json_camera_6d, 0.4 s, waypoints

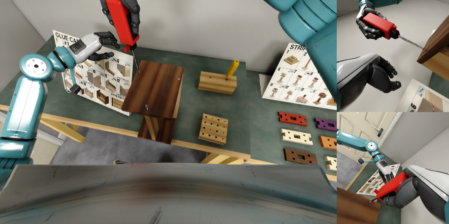R -110 -220 373, 0 47 88, -90 -39 21, 35, tips 14 19 124, 19 68 125, 5 69 125. L -196 -221 520, 42 -25 87, -62 62 48, 21, tips 15 -29 124, 21 -64 126, 4 -65 125. Base. Head 0 62. Camera 1476, 0 -47 -88
{"right": {"position": [-0.110, -0.220, 0.373], "rotation": [-0.439, 0.792, -0.423, -0.898, -0.386, 0.210], "gripper": 0.035, "thumb": [0.014, 0.019, 0.124], "index": [0.019, 0.068, 0.125], "middle": [0.005, 0.069, 0.125]}, "left": {"position": [-0.196, -0.221, 0.520], "rotation": [0.662, 0.742, -0.104, -0.619, 0.620, 0.481], "gripper": 0.021, "thumb": [0.015, -0.029, 0.124], "index": [0.021, -0.064, 0.126], "middle": [0.004, -0.065, 0.125]}, "base": [0.000, 0.000, 0.000], "head": [0.000, 1.084]}

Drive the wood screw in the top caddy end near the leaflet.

{"right": {"position": [-0.110, -0.218, 0.378], "rotation": [-0.447, 0.789, -0.422, -0.895, -0.393, 0.214], "gripper": 0.020, "thumb": [0.022, 0.066, 0.104], "index": [0.020, 0.036, 0.111], "middle": [0.005, 0.049, 0.116]}, "left": {"position": [-0.196, -0.221, 0.520], "rotation": [0.662, 0.742, -0.105, -0.619, 0.621, 0.481], "gripper": 0.021, "thumb": [0.015, -0.028, 0.125], "index": [0.021, -0.064, 0.126], "middle": [0.004, -0.065, 0.125]}, "base": [0.000, 0.000, 0.000], "head": [0.001, 1.083]}
